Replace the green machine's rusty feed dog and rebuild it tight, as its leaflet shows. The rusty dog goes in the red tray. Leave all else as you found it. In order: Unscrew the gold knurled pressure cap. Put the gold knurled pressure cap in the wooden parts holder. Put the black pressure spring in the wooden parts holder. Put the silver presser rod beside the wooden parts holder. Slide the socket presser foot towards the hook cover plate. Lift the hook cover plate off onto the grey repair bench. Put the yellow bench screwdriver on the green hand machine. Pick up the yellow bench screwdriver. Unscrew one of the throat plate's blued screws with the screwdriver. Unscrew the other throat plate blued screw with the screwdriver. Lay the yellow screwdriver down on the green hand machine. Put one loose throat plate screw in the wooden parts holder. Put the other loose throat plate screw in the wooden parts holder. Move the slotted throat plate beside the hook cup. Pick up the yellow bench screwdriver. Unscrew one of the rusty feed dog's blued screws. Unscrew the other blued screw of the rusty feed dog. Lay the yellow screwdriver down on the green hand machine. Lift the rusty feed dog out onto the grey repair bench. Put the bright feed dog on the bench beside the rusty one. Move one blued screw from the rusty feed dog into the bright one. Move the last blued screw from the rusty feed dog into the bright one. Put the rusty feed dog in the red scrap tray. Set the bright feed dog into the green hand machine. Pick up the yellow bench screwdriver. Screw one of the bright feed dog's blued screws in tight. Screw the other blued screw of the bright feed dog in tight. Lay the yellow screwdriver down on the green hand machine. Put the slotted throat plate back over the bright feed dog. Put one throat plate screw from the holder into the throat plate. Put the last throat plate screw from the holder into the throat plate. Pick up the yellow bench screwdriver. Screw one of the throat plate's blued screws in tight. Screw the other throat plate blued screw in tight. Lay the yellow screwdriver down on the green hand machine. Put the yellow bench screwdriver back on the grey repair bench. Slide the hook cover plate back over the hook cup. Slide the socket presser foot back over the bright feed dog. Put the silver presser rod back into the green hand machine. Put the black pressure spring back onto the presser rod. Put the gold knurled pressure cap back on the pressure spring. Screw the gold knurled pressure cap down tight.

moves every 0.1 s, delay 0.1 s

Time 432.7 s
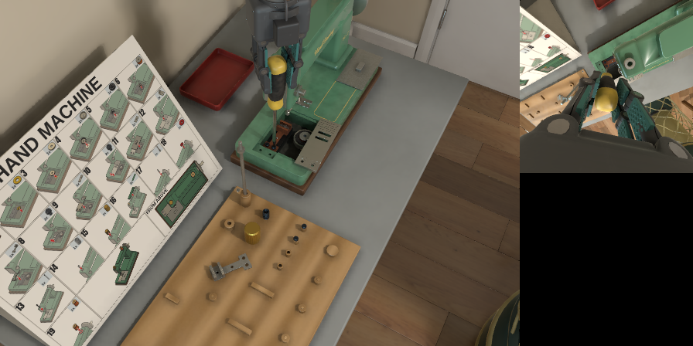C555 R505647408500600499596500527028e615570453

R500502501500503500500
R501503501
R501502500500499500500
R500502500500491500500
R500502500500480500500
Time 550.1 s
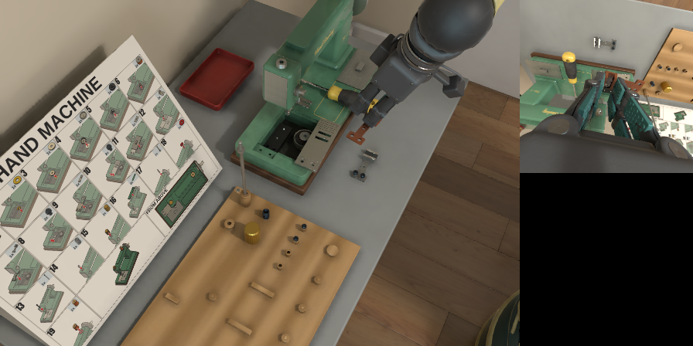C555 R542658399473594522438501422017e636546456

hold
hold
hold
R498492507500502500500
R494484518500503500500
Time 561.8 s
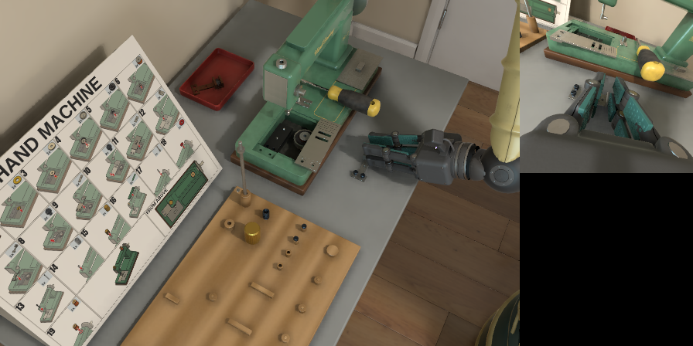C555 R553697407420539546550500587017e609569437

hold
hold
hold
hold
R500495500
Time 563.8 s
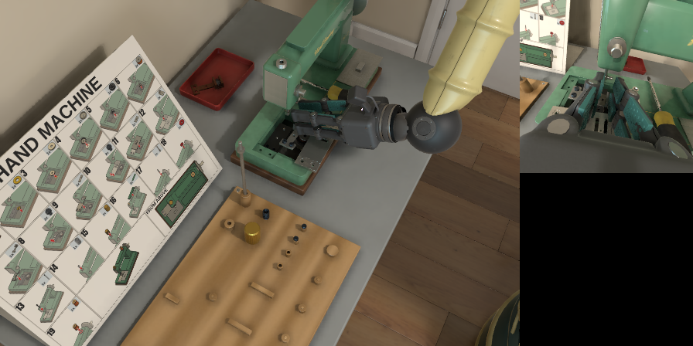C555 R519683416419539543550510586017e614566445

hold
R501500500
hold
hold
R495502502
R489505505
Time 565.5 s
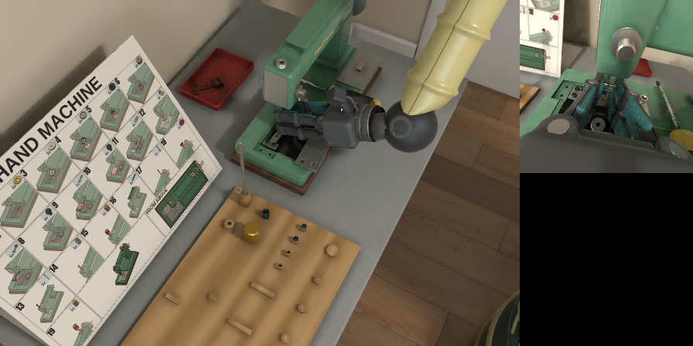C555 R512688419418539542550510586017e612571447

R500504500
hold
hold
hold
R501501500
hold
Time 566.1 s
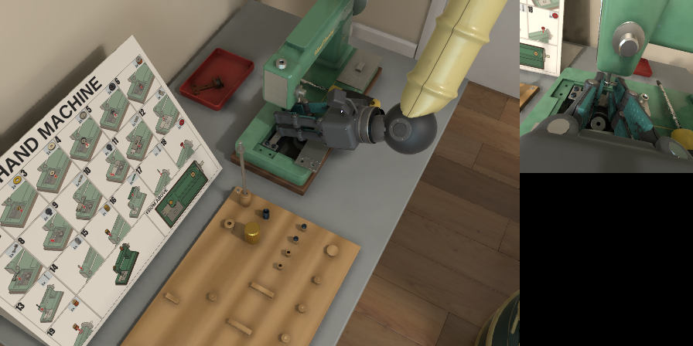C555 R512688419418539543550510586017e611571446

hold
hold
R500500500500500500500
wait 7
R500500500500500500515
R500500500500500500511
hold
hold
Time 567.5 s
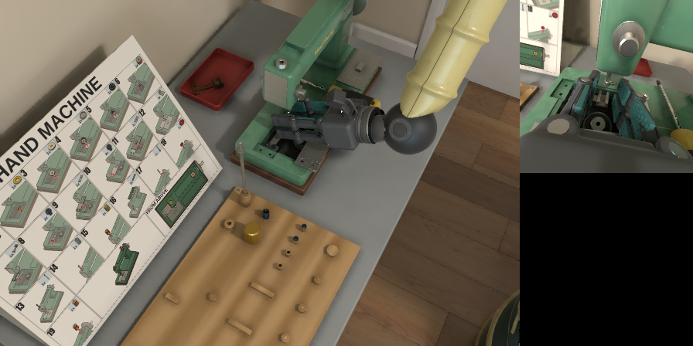C555 R512688419418539543550510586028e611571446

R502499499
R507496496499501500500
R512494494499501500504
R513493493
R510494495
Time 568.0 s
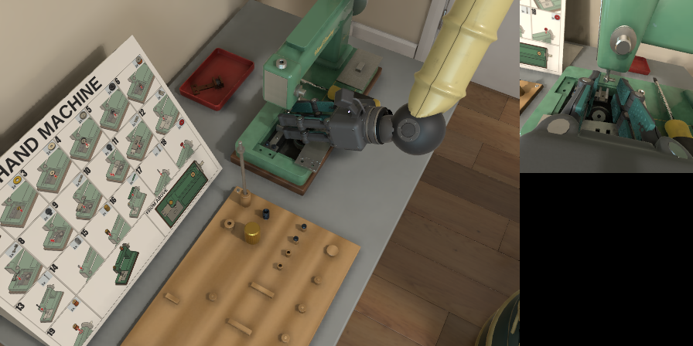C555 R516686417419539543550510586032e613569446

R505498497
R501500499
hold
hold
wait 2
R509494496501500500500
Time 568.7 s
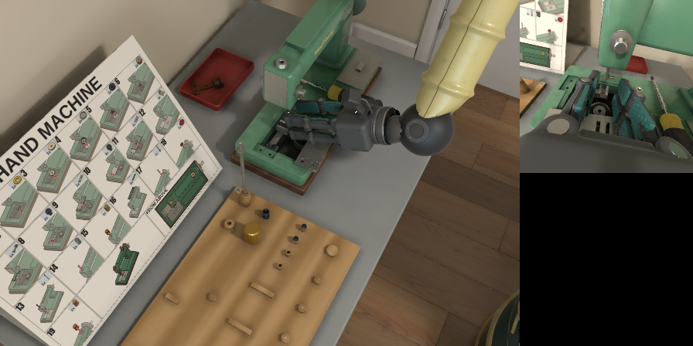C555 R517686416419539543550510586032e613568446

R520489491503499499505e506485492
R534490488512497496500e506478478
R544495488521494494500e503476463
R549498489526493492500e501476452
R550498490528493491503e500479445
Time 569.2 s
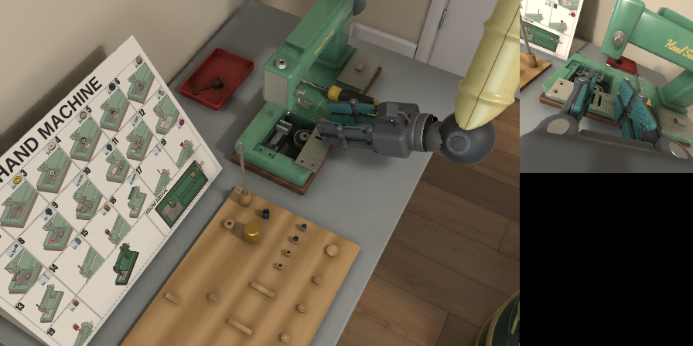C555 R537682410418534546543482589037e615557432

R548499492530493491500e499484441
R543501495532493490503e498490438
R533504502533494489500e494501455
R522506509532494488503e492508476
R513508516532495488500e488515494
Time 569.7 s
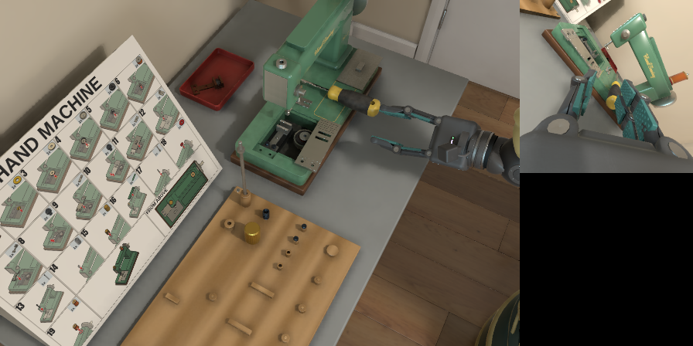C555 R557683410416521551522428566047e614554407

R508509518533495488503e485521505
R505509519533495488500e486521505
R505509519532495489500e487520498
R504507516527496490500e490517501
R503506512521497492500e492513500
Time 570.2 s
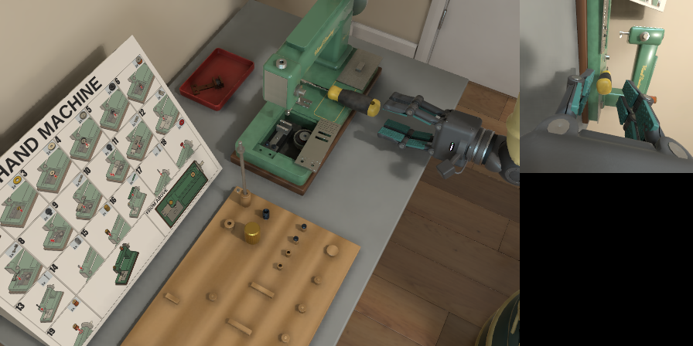C555 R560687420415508552499401514050e607564408

R502503508512498496500e495507497
R501501502504499499505
hold
hold
R500499500499501500497
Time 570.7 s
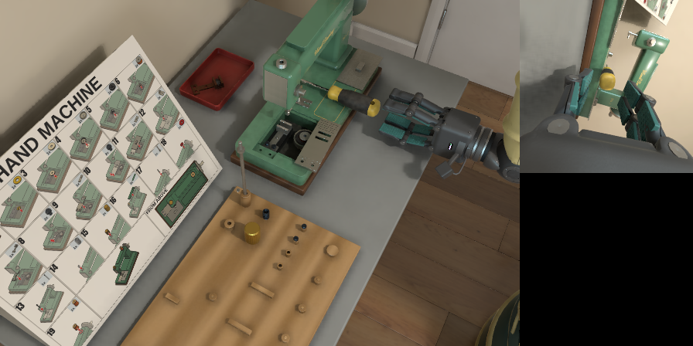C555 R561688422414506551495400503055e605566407

R500499499
R500500499500500500500
hold
hold
R491500504500501500497
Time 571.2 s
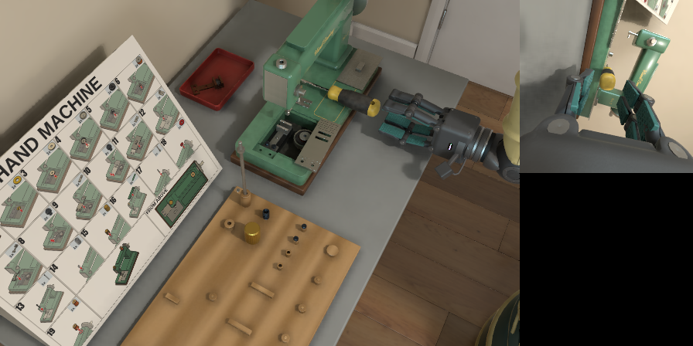C555 R561688422414506551495400503052e606566408

R482500508500501500495
R479500511
R480501511
R483501510
R486501508
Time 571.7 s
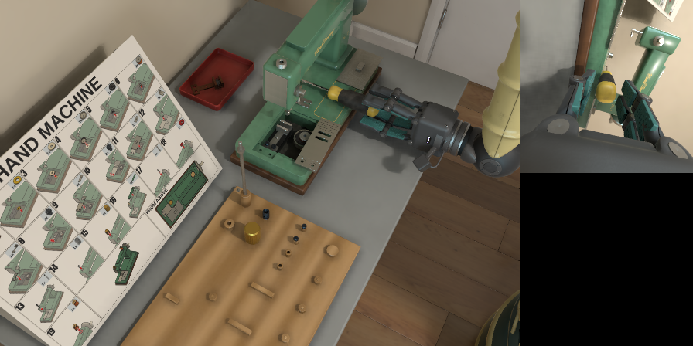C555 R550689427415506552495400503047e605566411

R492500504500500500500e500500499
hold
hold
R500500500500500500460
R500500501500500500460
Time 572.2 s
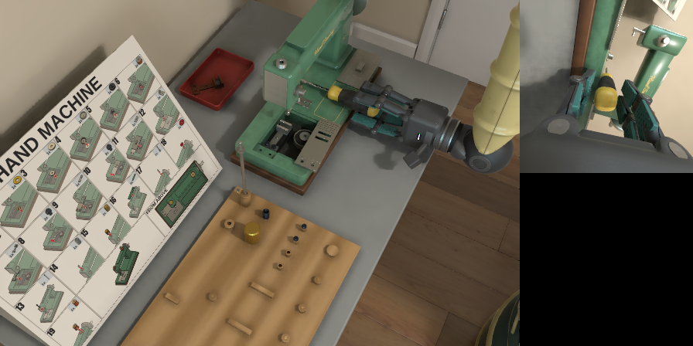C555 R548689428415506552495400503045e605566411

R500500500500500500460
R501499499500500500471
hold
R500500500
hold
hold
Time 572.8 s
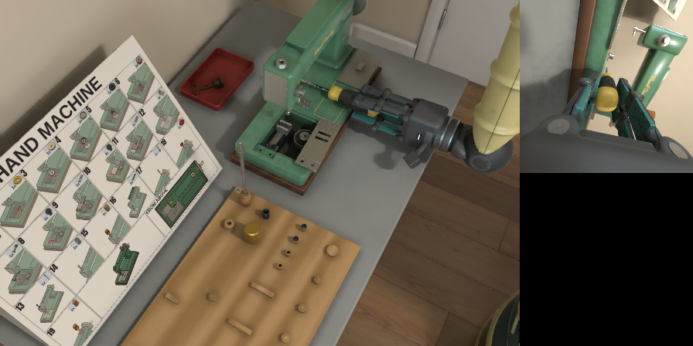C555 R548689428415506552495400503028e605566411

R500496500
R500490500500500499500
R502482500497500495500
R504475500493500490500
R505468500490499484500
R506464499489499481500e560437520
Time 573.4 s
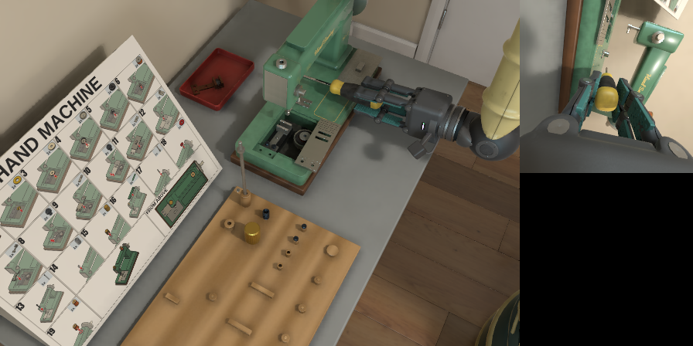C555 R549680428416519551483402510028e619548418

R508461497488499480500
R510461494487500479500e569447525
R511461492487500478500e567455522
R507468493489499481500e553466502
R503477493492498485500e536476483
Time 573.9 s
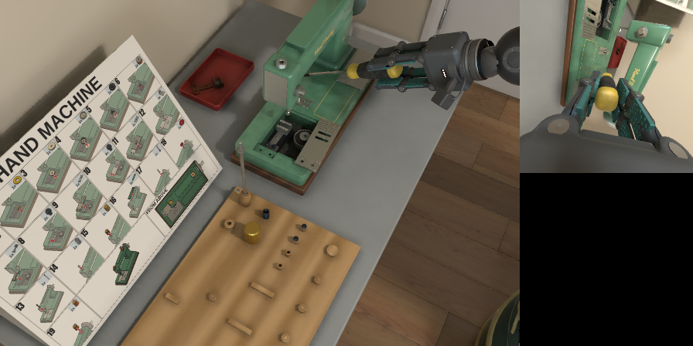C555 R554660426432560541448420531028e653521425

R500482493494498488500e525482476
R500483495494498489500e521486482
R500482496494498489500e518492502
R496483494495496488500e511501534
R488487493496493487500e501513560
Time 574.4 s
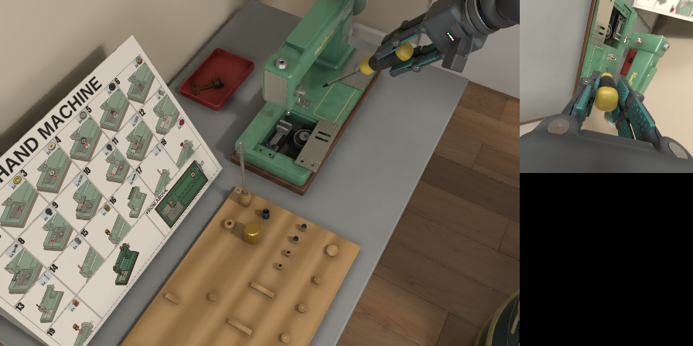C555 R555650423447579531430439537028e664516425

R484489493496491486500e492522567
R483490493496490485500e487527560
R479488490496488483500e479534554
R472486488496484480500e467542547
R465486487495481478500e456546533
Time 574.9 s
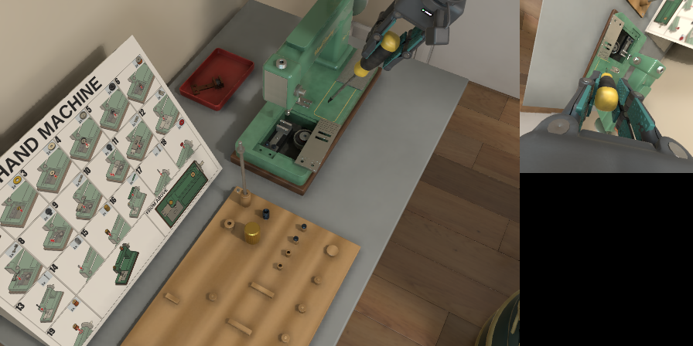C555 R545643417469594516409466524028e655532456

R458490485495477479500e448547516
R453494482497474483500
R450499481498473489500
R450504484499474494500
R454508490499475496500e457543487
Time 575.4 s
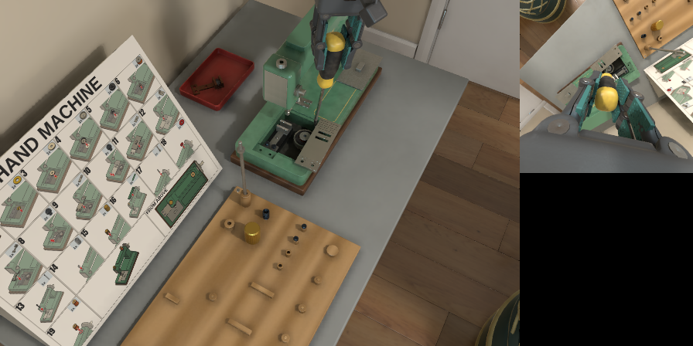C555 R520638408497600501402497480028e626556455

R461510495500478497500
R473513502500484499500
R485512506501491501500
R495507505501496501500
hold
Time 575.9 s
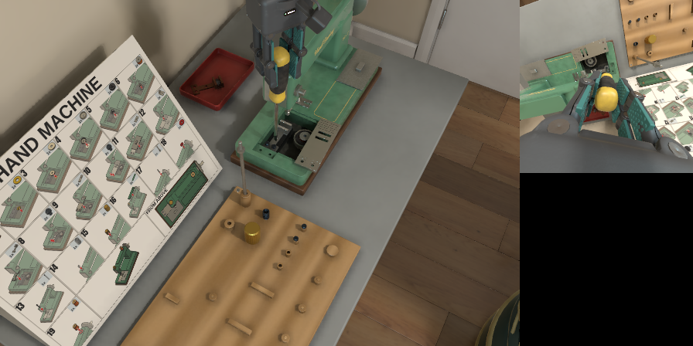C555 R505644408500600500413500451028e615569452

hold
hold
R500501501500499500500
R500504501500498500500
R501505500500498500500
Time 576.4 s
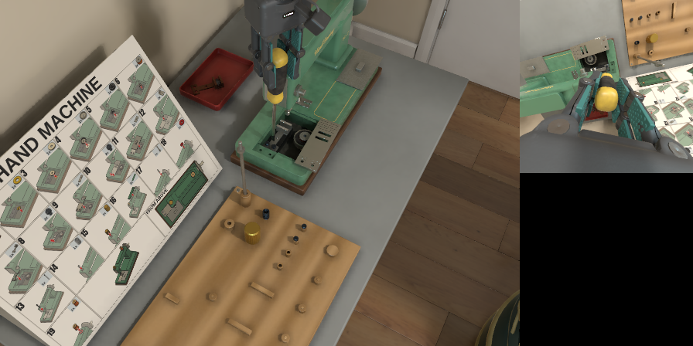C555 R505645408500600500413500450028e615570452

R501504500500498500500
R501502500
hold
R500501500
hold
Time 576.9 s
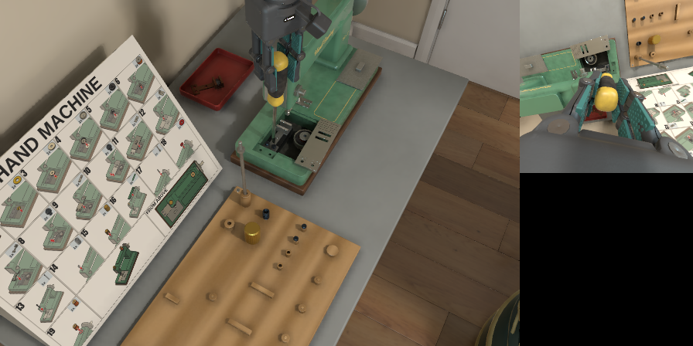C555 R505646408500600500415500448028e615570453

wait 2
R500500499
R500501498
R499502498
R499503498
R500503499
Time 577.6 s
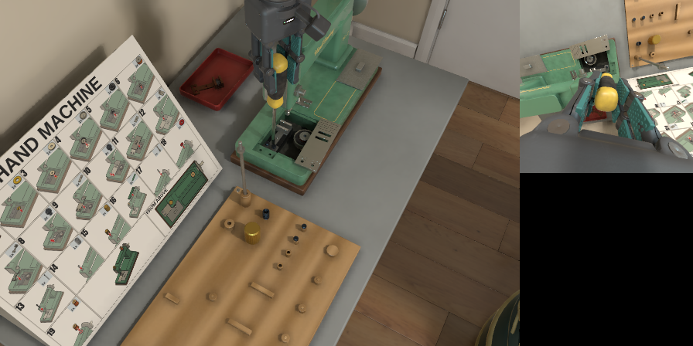C555 R505647408500600500414500448028e614571453

R501503500
R501503500
R500499500
hold
hold
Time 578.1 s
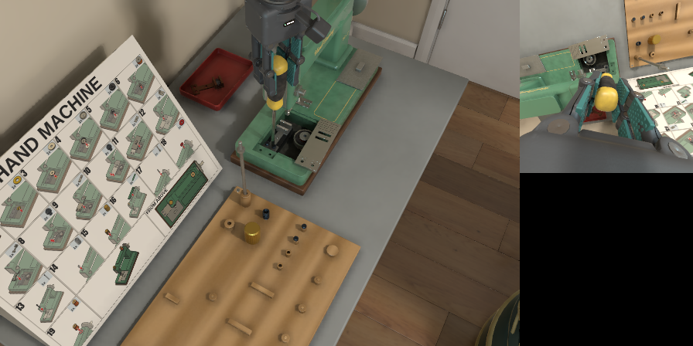C555 R505648408500600500414500448028e614571453

hold
hold
hold
R501499499500516500500
R501499499500532500500
R501499499500531500500
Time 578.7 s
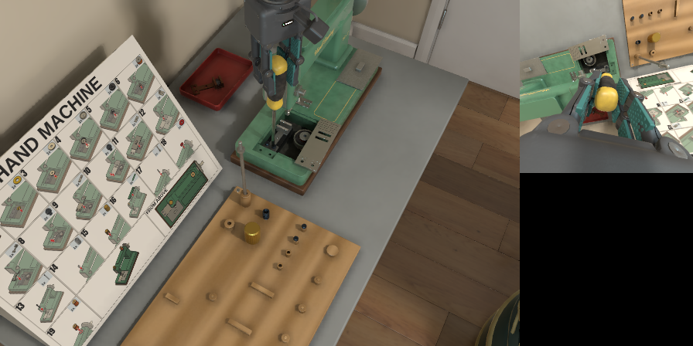C555 R505648408500600500407500464028e615569452

R501499499500522500500
R500499500500514500500
R500499500500508500500
R500500500500504500500
R500502500500503500500
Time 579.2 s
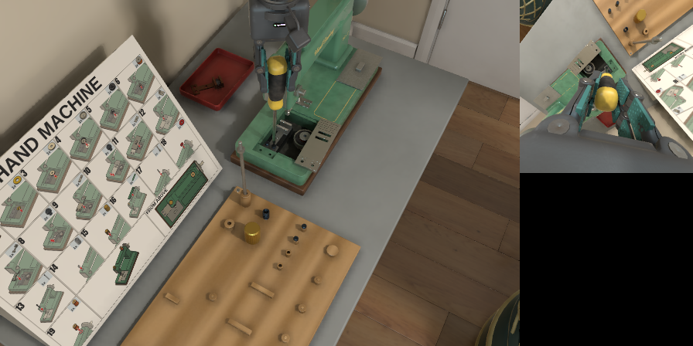C555 R505648408500600500400500495028e615568450

R500502499500509500500e500496494
R500502499500520500500
R500501499500535500500
R500501499500548499500e501487484
R499501500500554499500
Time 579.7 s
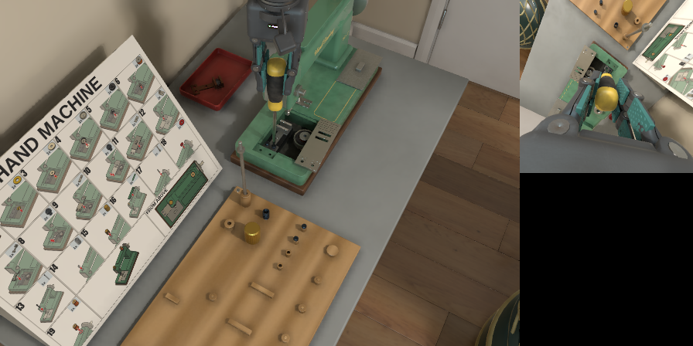C555 R505648408500600500407500537028e615563445

R499501499501554499500
R499502500501555499500e501487477
R500502501500557499500
R500502500501557499500e502487474
R500502500501557499500
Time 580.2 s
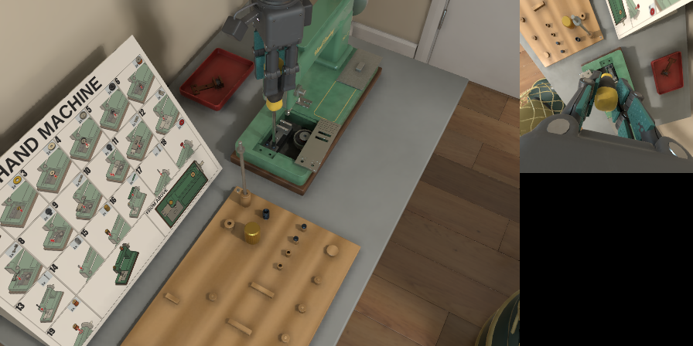C555 R504648408500600499488501599028e617556434

R500502500501557499500e501489471
R500502501501557499500
R500502501501555499500
R500502500501551498500e499497485
R501500500501536498500e499500497
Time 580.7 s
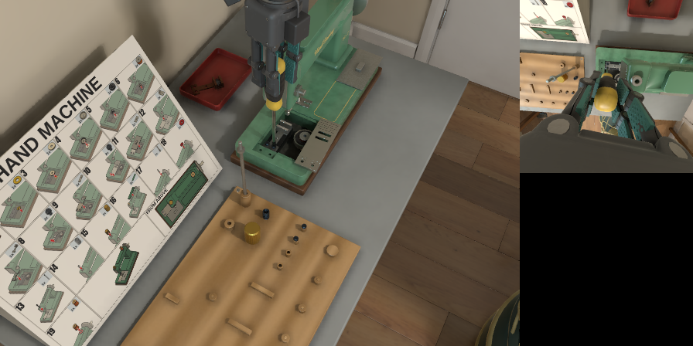C555 R504648408499600499582501558028e617551422

R501497500500513499500e499502507
R501496500500486499500e499510527
R501495499500462499500e496523552
R500497500499449500500e495532560
R499498502499446501500
